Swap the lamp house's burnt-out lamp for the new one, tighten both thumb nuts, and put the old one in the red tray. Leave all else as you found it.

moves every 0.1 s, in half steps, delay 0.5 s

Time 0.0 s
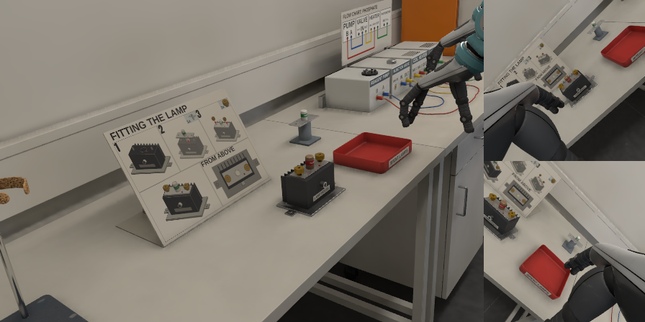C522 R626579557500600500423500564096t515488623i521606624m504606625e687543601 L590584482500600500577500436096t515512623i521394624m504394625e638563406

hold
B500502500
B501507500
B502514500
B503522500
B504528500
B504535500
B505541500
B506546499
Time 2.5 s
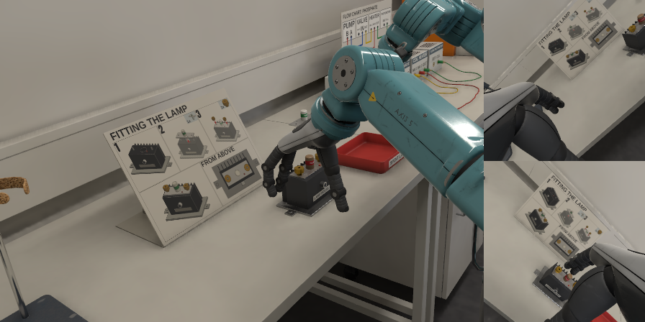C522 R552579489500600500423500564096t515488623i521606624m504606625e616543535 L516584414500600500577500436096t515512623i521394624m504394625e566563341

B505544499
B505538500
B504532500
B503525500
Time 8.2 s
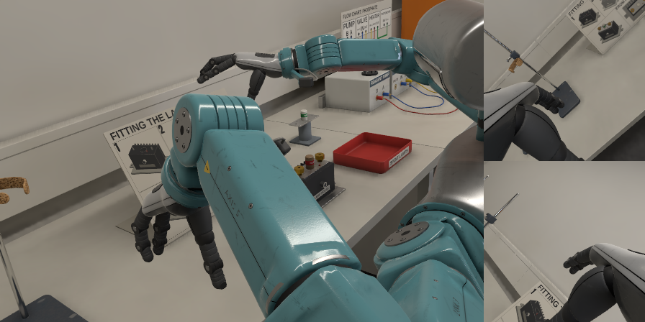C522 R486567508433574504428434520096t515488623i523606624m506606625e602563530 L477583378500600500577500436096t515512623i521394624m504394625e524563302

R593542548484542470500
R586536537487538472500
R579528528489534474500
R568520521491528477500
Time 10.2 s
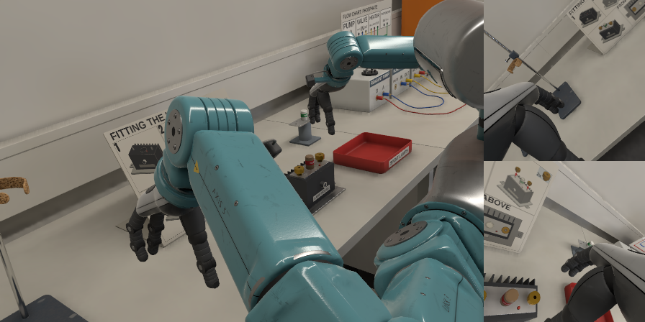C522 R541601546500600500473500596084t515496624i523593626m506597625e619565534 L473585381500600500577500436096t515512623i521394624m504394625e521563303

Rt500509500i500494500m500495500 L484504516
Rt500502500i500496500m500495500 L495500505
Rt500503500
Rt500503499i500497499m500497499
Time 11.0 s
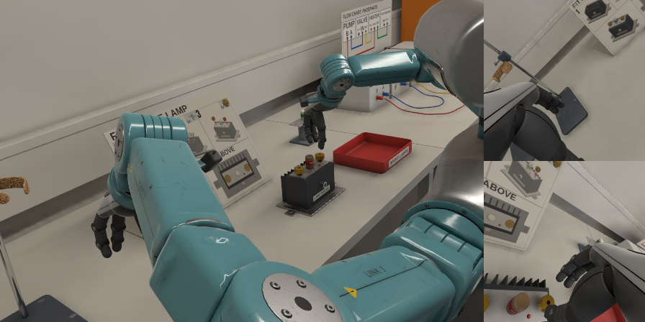C522 R538613549500600500473500596037t515520625i524572626m506573625e617569535 L456592396500600500577500436096t515512623i521394624m504394625e503559315

Re498516504 Le501516504
R500500500e498520504 Le501520506
R500496500e498520504 L500496500e501520506
Re495522505 Le501524506
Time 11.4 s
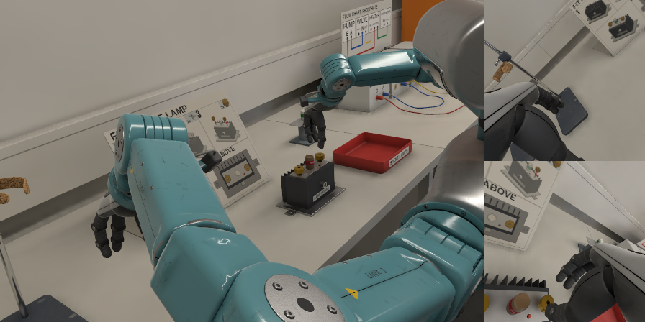C522 R538613549500600500473500596034t515522624i524571625m506571625e617569535 L456592396500600500577500436096t515512623i521394624m504394625e504560315

Re495526505 Le501524508
Re493526505 Le501526510
Re493528505 Le501526510
Re491528505 Le500526512
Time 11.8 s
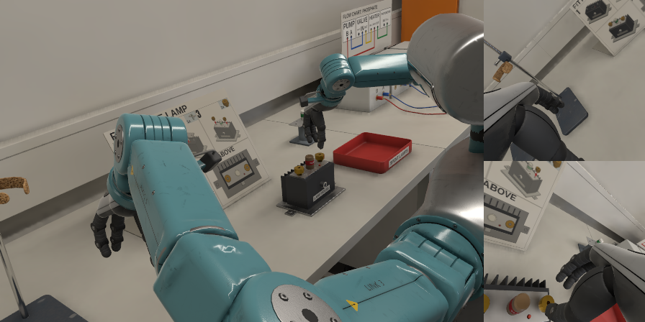C522 R537613549500600500473500596034t515522624i524572625m506571625e617572536 L456592396500600500577500436096t515512623i521394624m504394625e504562316

Re491526505 Le500526512
Re491526505 Le500524512
R498500500e491524505 L500500500e501522510
R500502500e491520505 Le499520510
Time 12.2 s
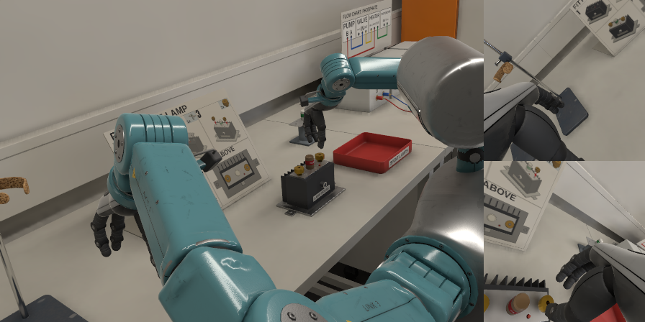C522 R538613549500600500473500596034t515522624i524572625m506571625e616577537 L456592396500600500577500436096t515512623i521394624m504394625e504568318

Re494518503 L500502500e499516508
Re494514503 Le499512508
R500502500 L500502500
Re498506502 Le499506504
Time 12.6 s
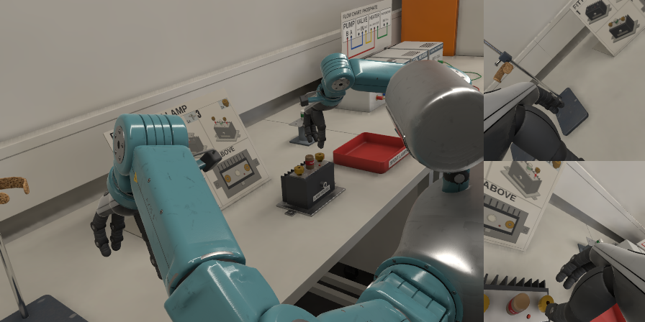C522 R537612549500600500473500596034t515522624i524572625m506571625e614583538 L456591396500600500577500436096t515512623i521394624m504394625e504573321

hold
hold
hold
R500500500
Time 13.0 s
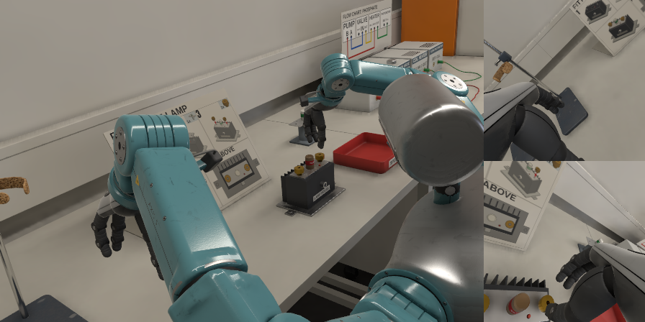C522 R538613549500600500473500596034t515522624i524572625m506571625e613587539 L456592396500600500577500436096t515512623i521394624m504394625e504577322

hold
R500504500500504500500
R500506500500508500500
R502512500500516500500e499490496
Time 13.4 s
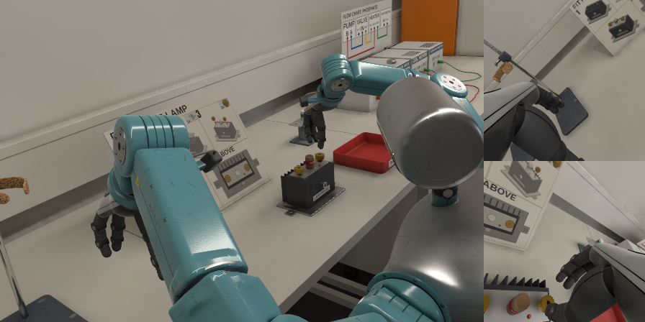C522 R538613549500600500473500596034t515522624i524572625m506571625e612588539 L456592396500600500577500436096t515512623i521394624m504394625e504578323

R504516499500524500500e495480491
R504518497502530500500e491476489
R504522499502534500500e486470484
R502526500500536500500e484468482
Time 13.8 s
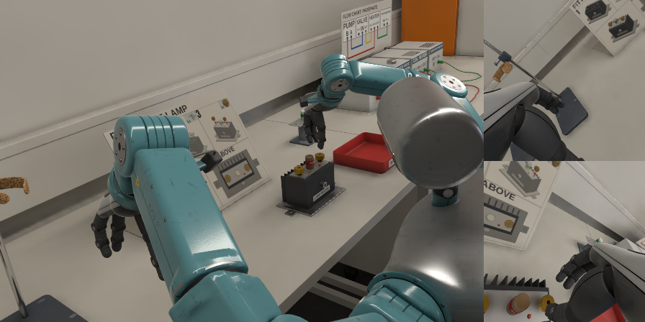C522 R538613549500600500475500597034t515522624i524572625m506571625e612588539 L456592396500600500577500436096t515512623i521394624m504394625e504578323

R502524500500536500500e480476485
R500520500500532500500e477482487
R500518500500526500500e481488490
R500514500500518500500t500505500i500495500m500495500e485494494
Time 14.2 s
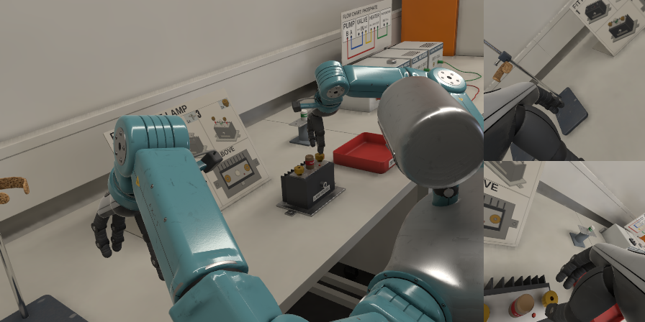C522 R538617549500600500494500600034t515522624i524572625m506571625e611585538 L456592396500600500577500436096t515512623i521394624m504394625e504577323

R500508500500512500500e491494495
R502504500500486500500i500495500m500495500
R502502500500438500500t500504500i500495500m500495500
R502500500498402500500t500504500i500495500m500495500
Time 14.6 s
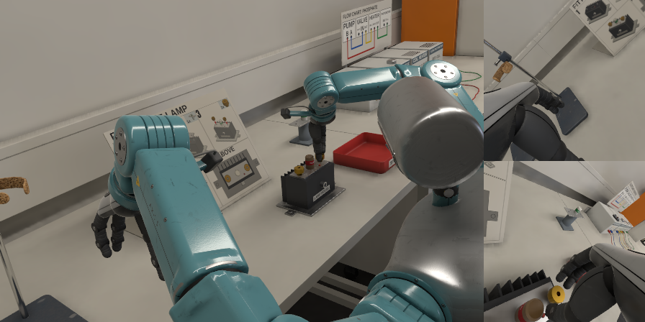C522 R539621549500600500519500598034t515522624i524572625m506571625e607579534 L456592396500600500577500436096t515512623i521394624m504394625e504578323

R502500500500390500500t500504500m500497500e594540522
R500500500500388500500t501514496i499493498m500493497
R500500500500388500500t502530487i497485494m499487493
R500500500500388502500t503533485i497483493m499484492e557546509
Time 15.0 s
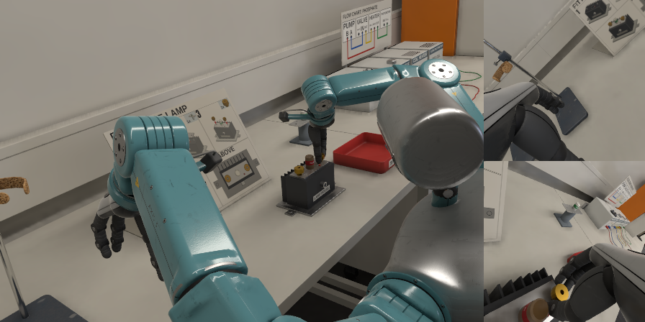C522 R539623549500600500515500599024t515527624i524566625m506566625e606578534 L456592396500600500577500436096t515512623i521394624m504394625e504578323

R500498500500390502500t503527489i498486495m500487494
R500498502500394500500t501517494i499491497m500492497
R500498502500394500500t500503500i499499500m500499500
R498498502500418502500t500501500i499500500
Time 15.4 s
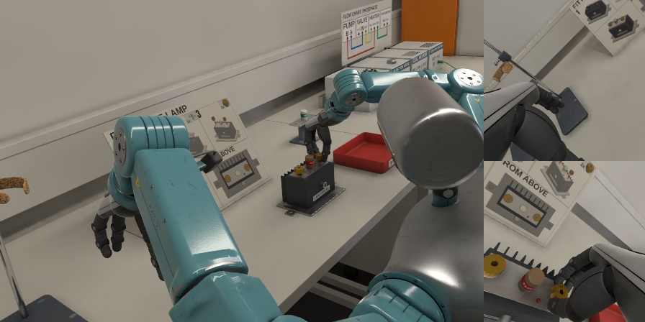C522 R539623549501600500439501579017t516531624i524563625m506562625e624586538 L456592396500600500577500436096t515512623i521394624m504394625e504578323

R498500500500496500500t500500499i499500500m500501500
R500500500500570498500t500500499i500501500e521482491
R500500498500602498500t500500499i500502500m500503500
R500500498500606500500t500498500i500504500m500504500
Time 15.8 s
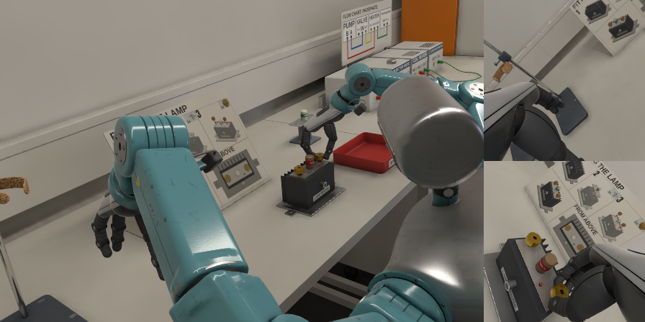C522 R539623549500600500401500511016t516531624i524562625m505562625e632595540 L456592396500600500577500436096t515512623i521394624m504394625e504578323

R498502500502608500500t500497500m500504499
R498500500502612500500t500500501i500501500m500501500e451448488
R498500500500612500500t500501500m501500500
R500498500500612500500t500501500
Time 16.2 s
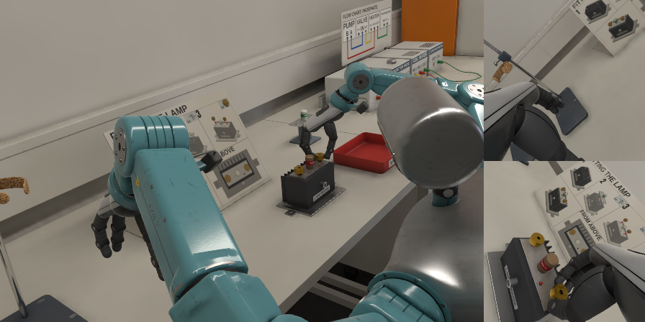C522 R539623549500600500402501521021t516528624i524564626m505564625e631596541 L456592396500600500577500436096t515512623i521394624m504394625e504578323

R500500500500612498500e406454476
R498502500500612498500t499502500i500497500m500498500
R498502498500612498500t500504499i500497499e402462461
R500502498500596498500t502521494i499489497m500491497e417464457
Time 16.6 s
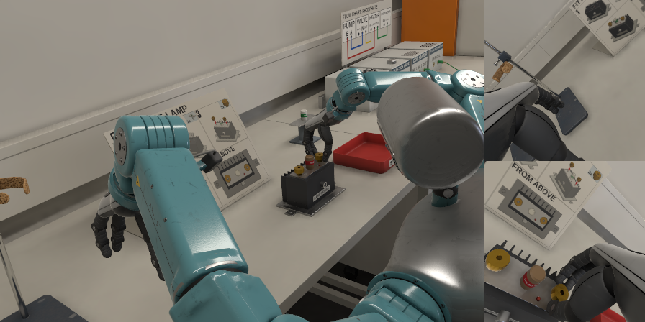C522 R539623549500600500447500585025t516527624i524567625m505567625e626588539 L456592396500600500577500436096t515512623i521394624m504394625e504578323

R500496500502520498500t504536484i498482493m499483492
R500498500502438500500t505536483i497482493m499482492
R502498502500398500500t504533485e589510526
R502498500500388500500t503530487i497485495m500486494
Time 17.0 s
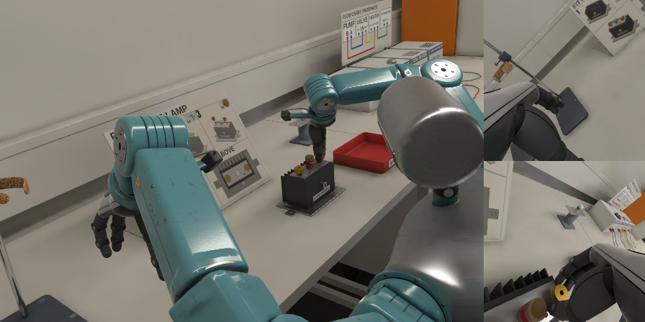C522 R539623549499600499527501596022t515528624i524565625m506566625e607578534 L456592395500600500577500436096t515512623i521394624m504394625e504577323

R502498500500386500500t502526489i498488496m501490495e598552535
R502498502500386500500t501519493i499491497m501492497
R502498502500386500500t500513496i499493498m501495498
R500498502500386502500t499510497i500495499m500497499
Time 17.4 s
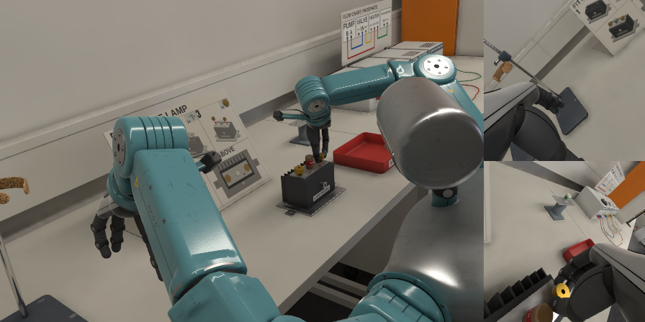C522 R539623549500600500525500597015t516533623i524562624m505563624e603574531 L456592396500600500577500436096t515512623i521394624m504394625e504578323

R500500502500388502500t499507498i500497499m500498499
R499500504500392502500t499505499e519534508
R499500504500392502500t499507498i499497499
R499500504500398502500t500508498i499496499m500497499
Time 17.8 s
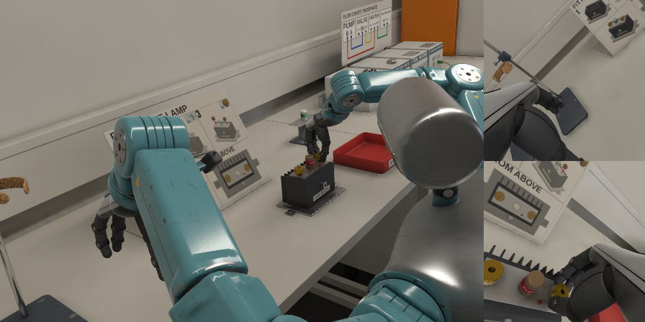C522 R539623549501600500446501584016t516532624i524563625m506563624e622583537 L456592396500600500577500436096t515512623i521394624m504394625e504578323

R500500502500464502500t500504499i500498500m500499500
R500500502500546500500t500499500i501500500m500501500
R500498500500592500500i500501500m500502500e520476488
R498498498500604502500t500498500i500502500m500502500
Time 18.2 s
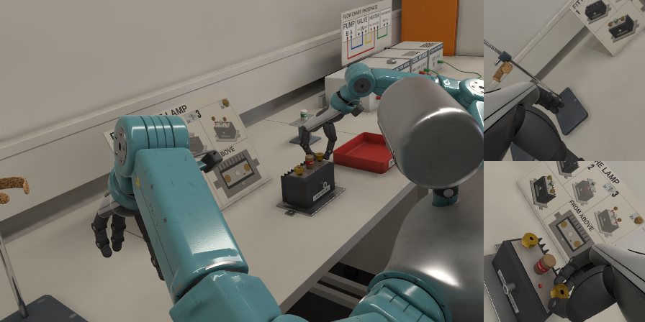C522 R539623549501600500402501519018t516530624i524563625m506564625e632593540 L456592396500600500577500436096t515512623i521394624m504394625e504578323

R498500498500608502500t500498500i499502500m500502500
R498500498500610500500t501500500i499500500m500499500e459452489
R498498498500612500500t500499500m500499500
R498498500502612500500i500501500m500500501e418442479
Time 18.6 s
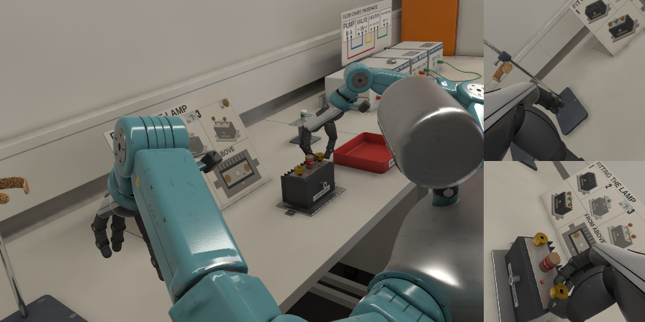C522 R539623549501600500401501513020t515529624i525564625m506565625e631595541 L456592396500600500577500436096t515512623i521394624m504394625e504578323

R498500502500612500500i500501500m500501500
R498500500500612500500m501500500
R498502500500612498500t500501500m500499500e397472469
R498504498498612498500t501514497i499494499m500493498e402474461
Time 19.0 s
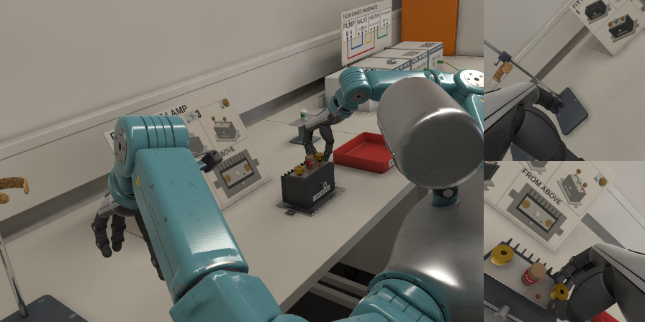C522 R539623549500600500440500580022t516528624i524565625m506566625e628587538 L456592396500600500577500436096t515512623i521394624m504394625e504578323

R498502498500554498500t503530489i498485496m499486494e451476472
R500500498500466498500t505539481i497480493m499481491
R502498500500408500500t505534484i498484494m499482492
R502498500498390502500t503531486i498485494
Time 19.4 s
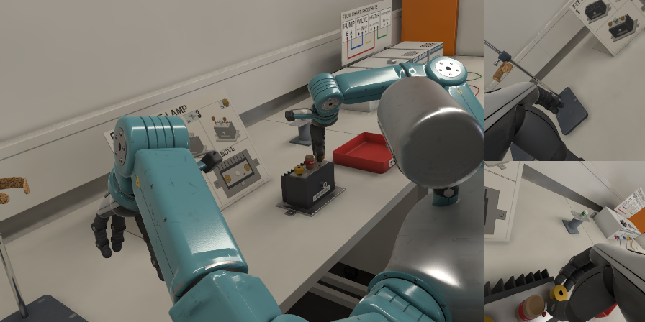C522 R539623549499600500519500598024t515527624i524566625m507566625e610578534 L456592396500600500577500436096t515512623i521394624m504394625e504578323

R500498500498386500500t501526490i498487496m500487495
R500498502500386500500t500520493i498491497m500491496
R500500502500388502500t499514495i499494498m500494497e588554521
R500500502500388502500t499510497i500496499m500495498
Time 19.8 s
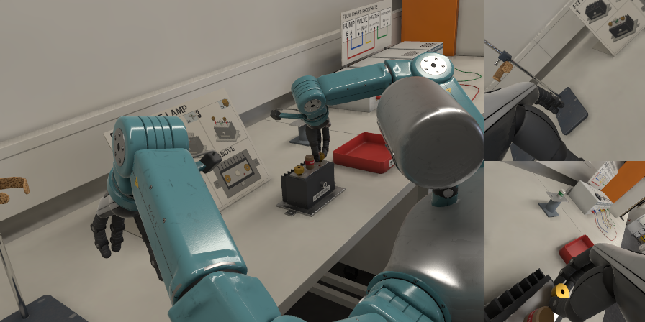C522 R539623549500600500532500595015t516532623i523562625m506563624e601573529 L456592395500600500577500436096t515512623i521394624m504394625e504578323

R500500502500388500500t499507498i500498499m501497499
R500500502500390500500t499506499i500499500
R500498502498392502500t499509498i499497499
R500498502498392502500t499513497i499496499m500495498
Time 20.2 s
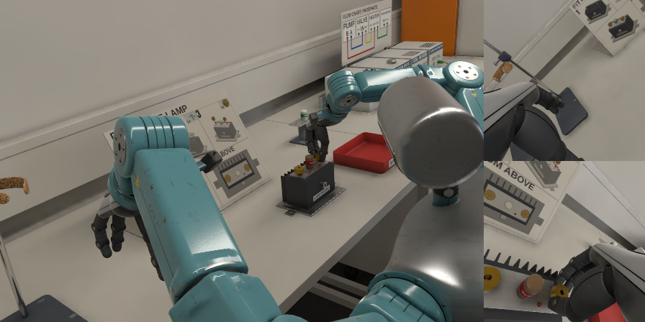C522 R539623549501600500452500588016t516531624i523562625m506562625e621581536 L456592396500600500577500436096t515512623i521394624m504394625e504578323

R500498502499412504500t499512497
R498498502499454504500t499510497
R498498502500486502500t499509497i500497499m499496498
Rt498507498m499497499
